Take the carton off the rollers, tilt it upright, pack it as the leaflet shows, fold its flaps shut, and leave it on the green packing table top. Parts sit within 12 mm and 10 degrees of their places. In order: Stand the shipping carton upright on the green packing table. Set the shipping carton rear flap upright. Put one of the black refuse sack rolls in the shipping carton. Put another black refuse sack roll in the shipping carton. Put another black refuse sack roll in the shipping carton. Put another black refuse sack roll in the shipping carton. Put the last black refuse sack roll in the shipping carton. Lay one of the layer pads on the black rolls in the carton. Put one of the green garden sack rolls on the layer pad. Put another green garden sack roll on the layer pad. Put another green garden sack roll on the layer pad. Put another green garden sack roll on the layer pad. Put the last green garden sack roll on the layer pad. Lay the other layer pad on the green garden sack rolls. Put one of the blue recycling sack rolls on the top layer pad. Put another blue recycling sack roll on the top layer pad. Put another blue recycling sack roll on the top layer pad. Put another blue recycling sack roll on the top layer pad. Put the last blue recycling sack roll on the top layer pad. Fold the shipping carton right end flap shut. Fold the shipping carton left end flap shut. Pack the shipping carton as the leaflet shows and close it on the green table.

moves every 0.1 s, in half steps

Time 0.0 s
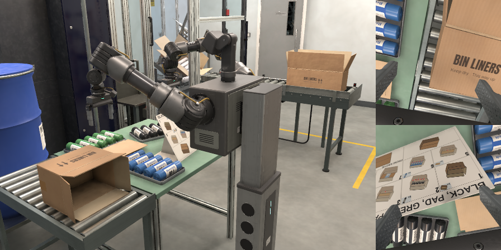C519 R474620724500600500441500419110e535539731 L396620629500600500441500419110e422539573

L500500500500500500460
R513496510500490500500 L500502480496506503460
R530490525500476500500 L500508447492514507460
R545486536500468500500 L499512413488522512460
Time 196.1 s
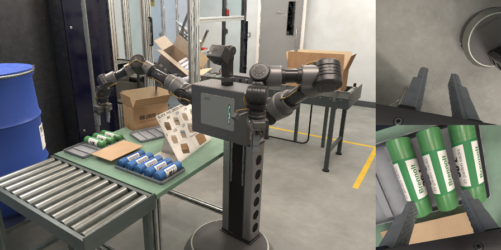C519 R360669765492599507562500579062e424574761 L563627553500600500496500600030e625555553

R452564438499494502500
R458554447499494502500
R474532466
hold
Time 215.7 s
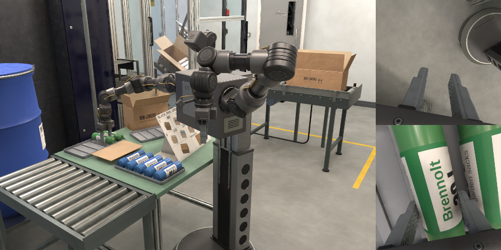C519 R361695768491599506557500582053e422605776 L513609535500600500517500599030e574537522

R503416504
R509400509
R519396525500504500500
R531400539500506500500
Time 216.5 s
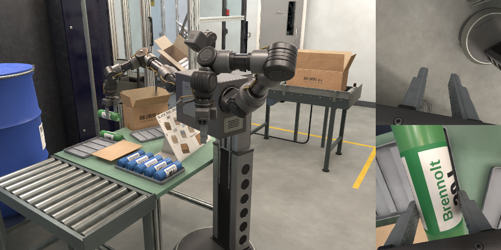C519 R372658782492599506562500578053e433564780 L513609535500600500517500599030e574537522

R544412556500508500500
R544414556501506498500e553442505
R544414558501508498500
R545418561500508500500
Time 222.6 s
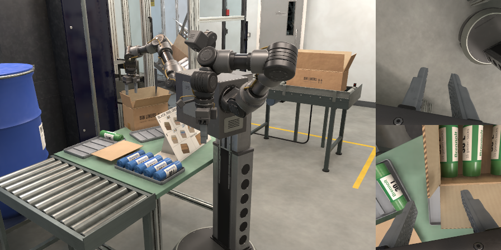C519 R398631818493599508572499569062e458546784 L513609535500600500517500599030e574537522

R429518405497488501500
R436536415499488502500
R443558423499488502500e456542504
R453582436500492500500
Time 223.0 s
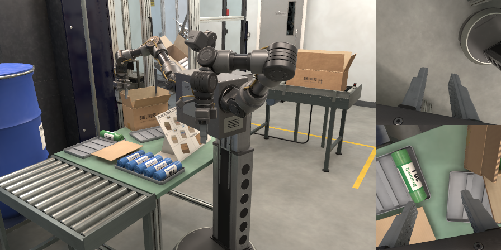C519 R385638800492599507566500575062e449550783 L513609535500600500517500599030e574537522

R460598448498494499500
R467604456500494500500
R469604457499494502500
R469606457499494502500
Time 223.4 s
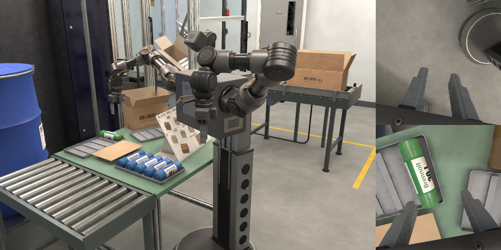C519 R378659790492599507563500578062e439563784 L513609535500600500517500599030e574537522

R468602459500494500500
R472594460500494500500
R476578467
R487548481501498503500
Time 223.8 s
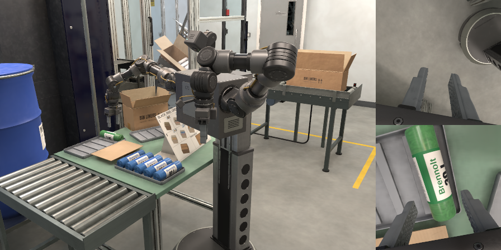C519 R373676783492600506560500580062e431577783 L513609535500600500517500599030e574537522

hold
hold
R502498501500500500500
R500500500
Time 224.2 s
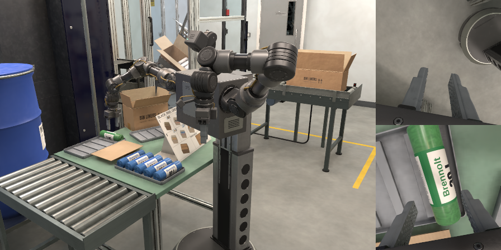C519 R372680782491599506559500580062e430579782 L513609535500600500517500599030e574537522

hold
R498516499500498500500
R499544502500496500500
R501568503
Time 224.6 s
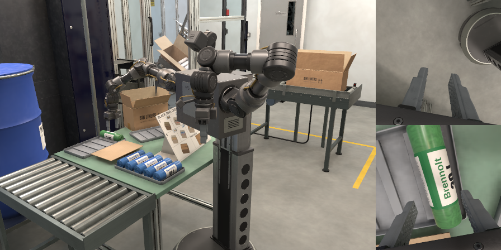C519 R371684782491599506558500581062e429581782 L513609535500600500517500599030e574537522

R499574502500498500500
R498562499500498500500
R500542500
R500522500
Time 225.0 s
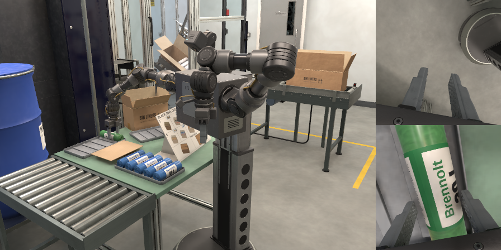C519 R371697782492599506557500582062e426590781 L513609535500600500517500599030e574537522

hold
hold
hold
R500500500500500500460
R500500500500500500460
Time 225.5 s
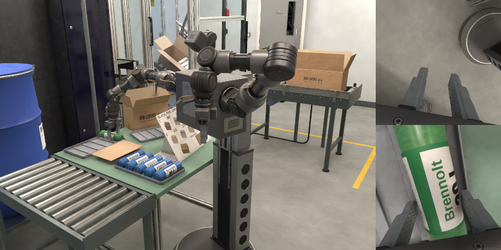C519 R371698782492599506557500582062e426591780 L513609535500600500517500599030e574537522

R502500501500500500460
R500500500500500500460
R500500500500500500490
R500500500500500500490
R500500500500500500490
hold
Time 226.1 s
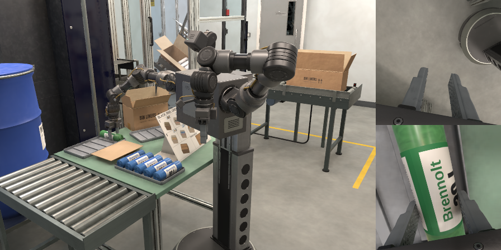C519 R371698782492599506557500582053e426591780 L513609535500600500517500599030e574537522

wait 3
R500474500
R500444500
R503410504
R507394508
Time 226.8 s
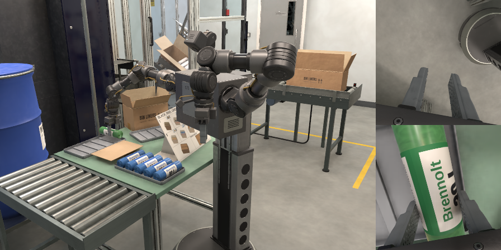C519 R371689782491599506557500582053e428584782 L513609535500600500517500599030e574537522

R516386518500504500500
R522388528500506500500e540422510
R527392537500506500500e546426510
R528394540500506500500
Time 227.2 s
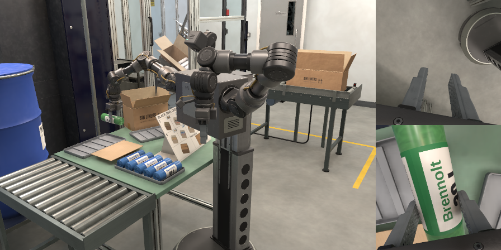C519 R375666787491599507560500580053e436568784 L513609535500600500517500599030e574537522

R530394540500506500500
R530396540500506500500
R533396544500508500500
R534400549500508500500
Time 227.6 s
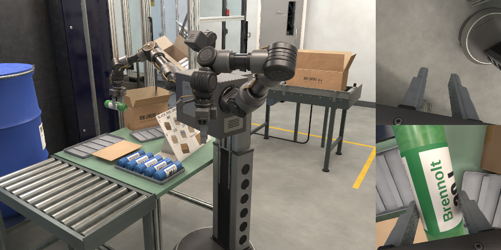C519 R380648794491599507563500578053e445554784 L513609535500600500517500599030e573537522

R545412561500510500500
R551428570498510499500
R559442581500514500500
R563456587501514498500
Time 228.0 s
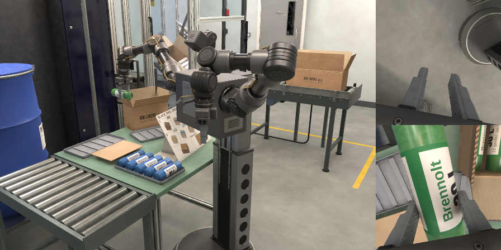C519 R390631807492599507568501573053e454545783 L513609535500600500517500599030e574537522

R564470590501514498500
R566480590501514498500
R569488594502516501500
R571494595502516501500
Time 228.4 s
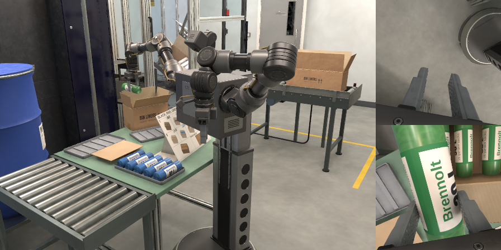C519 R405625827493599507576500565053e459544784 L513609535500600500517500599030e574537522

R571496595502516501500
R568496591501514498500
R562496584501514498500
R550496568503512499500
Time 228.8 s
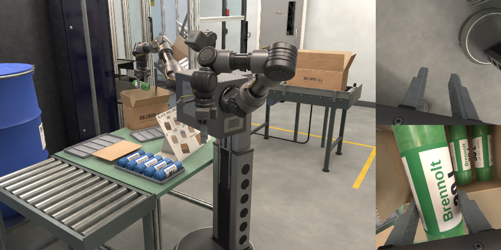C519 R419624846494600508582500557053e459548786 L513609535500600500517500599030e574537522

R528498540
R513498515
R502498501
hold
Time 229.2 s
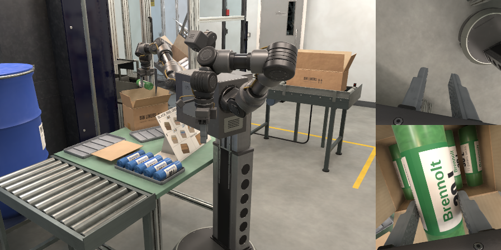C519 R422624851494599509584500554053e459550787 L513609535500600500517500599030e574537522

hold
hold
hold
R500502500
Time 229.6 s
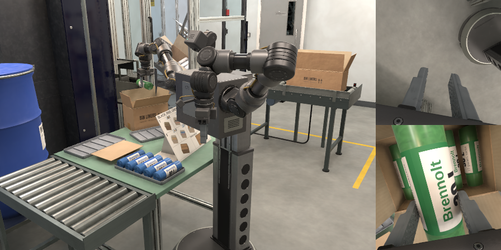C519 R422624851494599509584500554053e458550787 L513609535500600500517500599030e574537522

hold
hold
hold
R499524502
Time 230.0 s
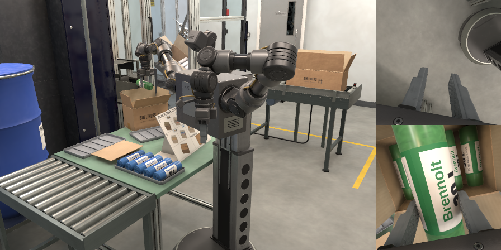C519 R422625851494599509584500554053e458550787 L513609535500600500517500599030e574537522

R498554504
R497580505
R496590509
R495590511
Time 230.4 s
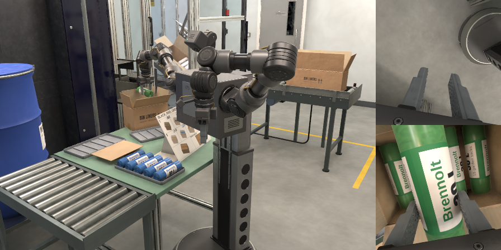C519 R421641853494599509584500554053e459558791 L513609535500600500517500599030e574537522

R492586512
R494584508
R496590505
R499594502
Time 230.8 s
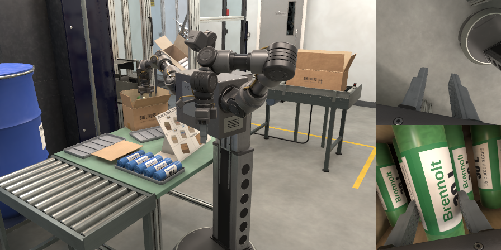C519 R420660854494599509584500554053e457571794 L513609535500600500517500599030e574537522

R500590500e497566512
R500572500e495556506
R498552499
R502530501
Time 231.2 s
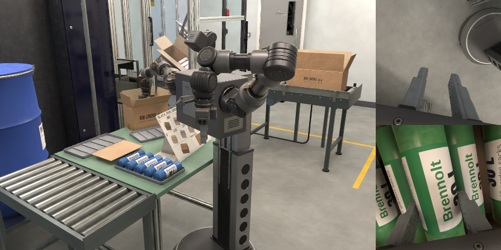C519 R420673854494599509584500554053e456582795 L513609535500600500517500599030e574537522

R500516500500500500510
R502506501500500500509
hold
hold
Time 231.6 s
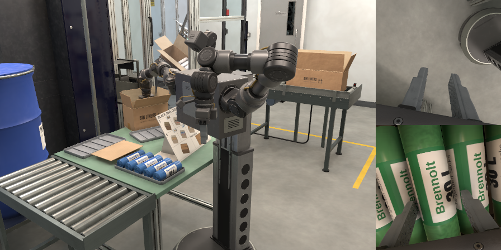C519 R420675854495599509584500554062e455583795 L513609535500600500517500599030e574537522

hold
hold
hold
hold
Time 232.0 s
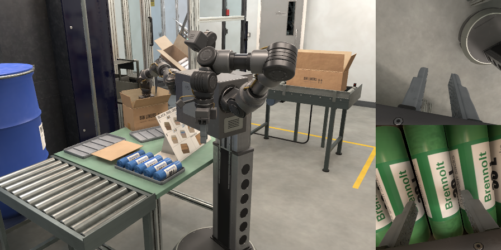C519 R420675854494599509584500554062e456583795 L513609535500600500517500599030e574537522

hold
hold
hold
R495478506
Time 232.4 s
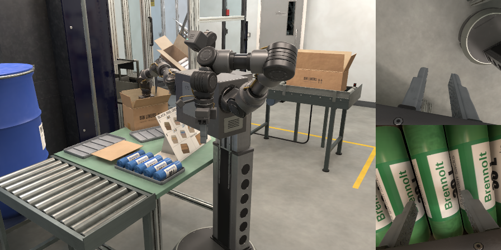C519 R420675854494599509584500554062e456583795 L513609535500600500517500599030e574537522

R491458515
R486446520
R487452518
R490468511
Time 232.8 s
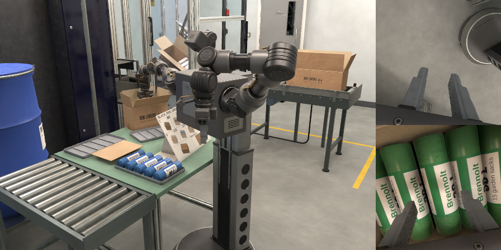C519 R418665858494599509584500554062e451581793 L513609535500600500517500599030e574537522

R496488505
hold
R502500501500500500460
R500500500500500500460
R500500500500500500460
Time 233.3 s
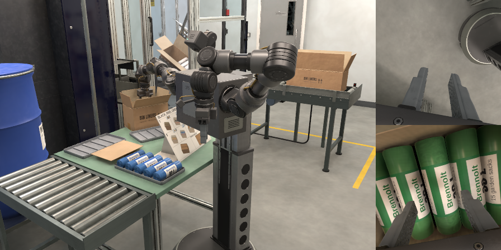C519 R418664858495599509584500554062e450581793 L513609535500600500517500599030e574537522

hold
hold
hold
hold
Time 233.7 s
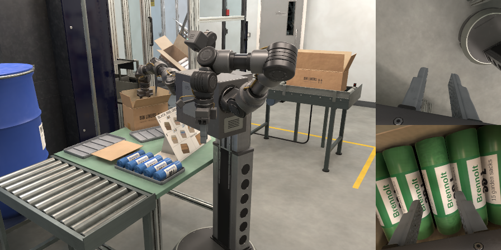C519 R418664858494599509584500554039e450581793 L513609535500600500517500599030e574537522

R500500500500500500468
hold
hold
R501502498
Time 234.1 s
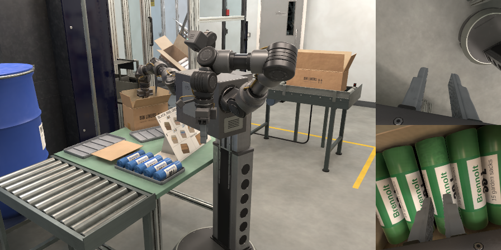C519 R417665858494599509584500554015e449581793 L513609535500600500517500599030e574537522

R502512501
R502524501
R500532500
R500532500
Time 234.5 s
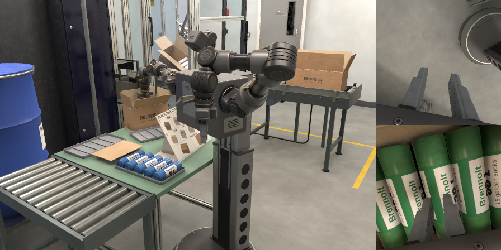C519 R418669858494599509584500554015e449584793 L513609535500600500517500599030e574537522

R500530500
R500526500
R500522500
R500516500
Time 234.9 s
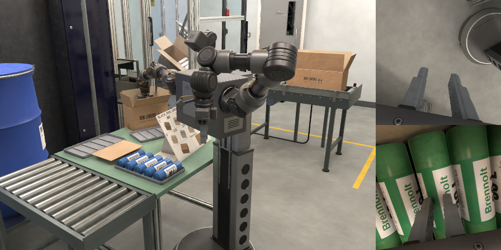C519 R418675858494599509584500554015e449588793 L513609535500600500517500599030e574537522

hold
hold
hold
R503476495500500500540
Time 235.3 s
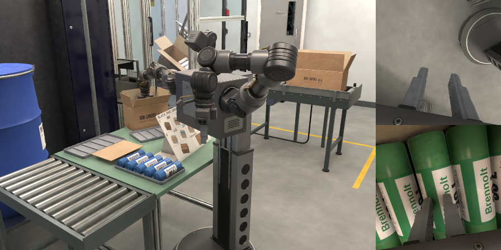C519 R418675858495599509584500554015e449588793 L513609535500600500517500599030e574537522

R507444490500500500540
R513410486500500500540
R512394479499500502510
R509390467496498503500
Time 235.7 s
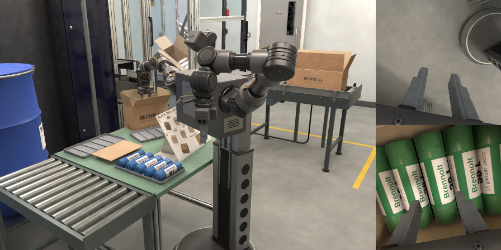C519 R420657855494599509584500554040e455574794 L513609535500600500517500599030e573537522

R500400452494496504500
R492416432489492508500
R485428414488490512500e571438495
R482442401484488515500
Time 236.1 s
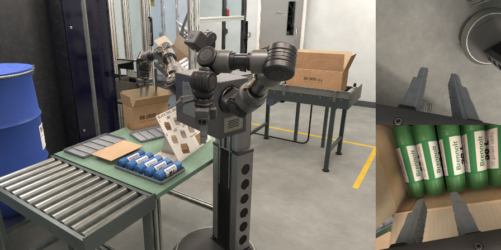C519 R418640841488599503581508559034e466558792 L513609535500600500517500599030e573537522

R482448392482488516500
R481460390482488516500
R478468386482488516500
R480478382480486515500
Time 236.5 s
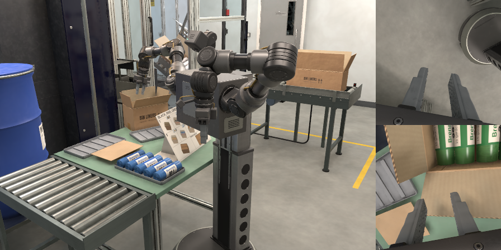C519 R414632819477597491574523564034e481553792 L513609535500600500517500599030e574537522

R482486381480486515500
R485496381480486515500
R486506383481486513500
R488528388481488513500
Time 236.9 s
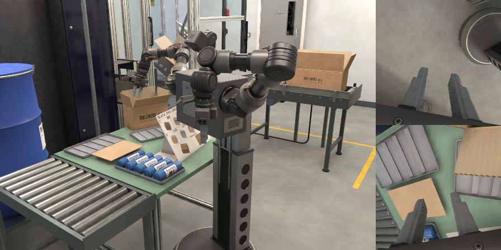C519 R411632795470593477564537567034e491557793 L513609535500600500517500599030e574537522

R490552398482488511500
R493572411482490509500
R496584423485490508500
R496588428488492507500
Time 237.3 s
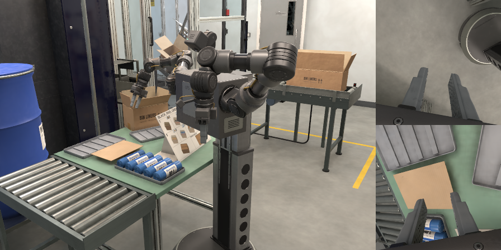C519 R409647778466587465557548566034e494571797 L513609535500600500517500599030e574537522

R498588428488492507500e499580513
R497588430488492507500
R498590433488492507500
R499594436489494506500
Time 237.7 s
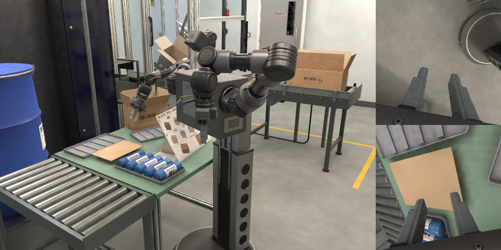C519 R409663766464583457551556565034e493586799 L513609535500600500517500599030e574537522

R501592441491494505500
R501584450493494506500e487568500
R503570461494496504500
R502542477
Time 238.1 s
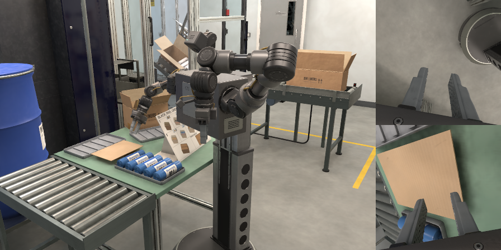C519 R409681755464579451547561563034e491599799 L513609535500600500517500599030e574538522

R502514492
hold
hold
hold
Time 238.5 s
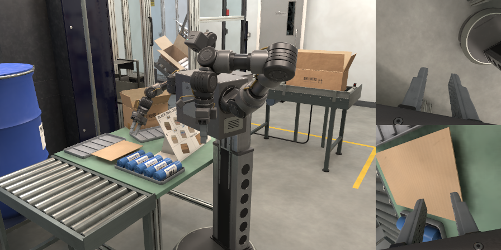C519 R409682754463579451547561563034e490600799 L513609535500600500517500599030e574537522

hold
hold
hold
hold
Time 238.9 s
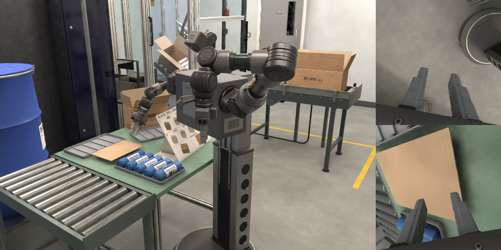C519 R409682754463579451547561563034e490600799 L513609535500600500517500599030e574537522

hold
hold
hold
hold
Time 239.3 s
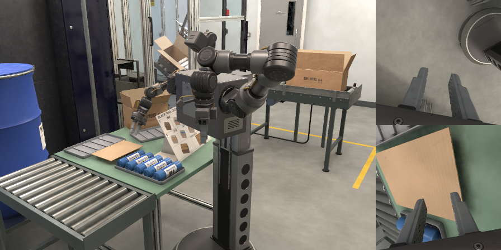C519 R409682754463579451547561563034e490600799 L513609535500600500517500599030e574537522

hold
hold
hold
hold
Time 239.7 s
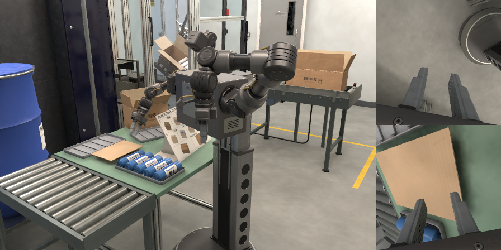C519 R409682754463579451547561563034e490600799 L513609535500600500517500599030e574537522

hold
hold
hold
hold
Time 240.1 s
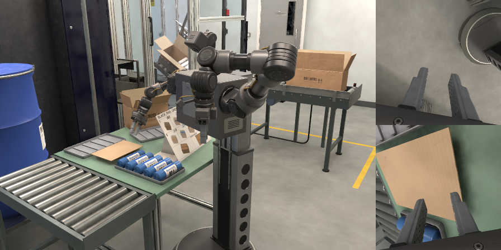C519 R409682754463579451547561563034e490600799 L513609535500600500517500599030e574537522

hold
hold
hold
hold
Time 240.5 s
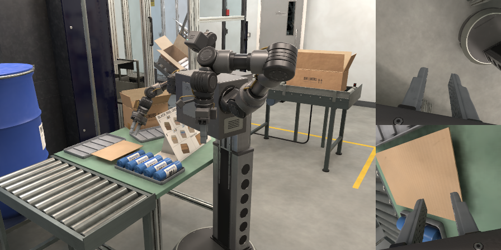C519 R409682754463579451547561563034e490600799 L513609535500600500517500599030e574537522

hold
hold
hold
hold
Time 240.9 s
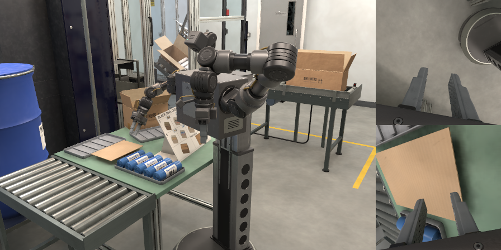C519 R409682754463579451547561563034e490600799 L513609535500600500517500599030e574537522

hold
hold
hold
hold
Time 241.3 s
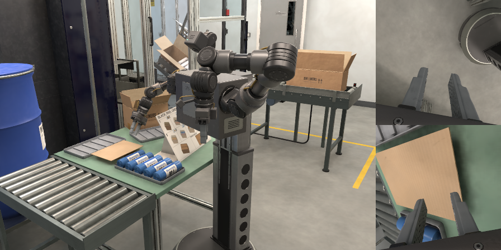C519 R409682754463579451547561563034e490600799 L513609535500600500517500599030e574537522

hold
hold
hold
hold
